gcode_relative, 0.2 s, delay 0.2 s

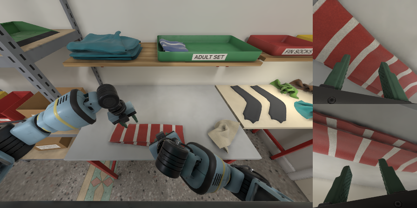R 422 -25 844, 63 7 -77, -41 87 -26, 46. L 506 133 844, 10 -21 -97, 42 -87 24, 49. Base. Head 0 46. Camera 199 0 1299, 70 0 -72, 0 -100 0

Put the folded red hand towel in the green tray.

T1 G91 G1 X0.4 Y18.0 Z-6.1 A2.4 B1.8 C-5.2 S46.5
T2 G91 G1 X5.8 Y-17.7 Z-5.4 A2.5 B2.6 C-5.6 S46.3
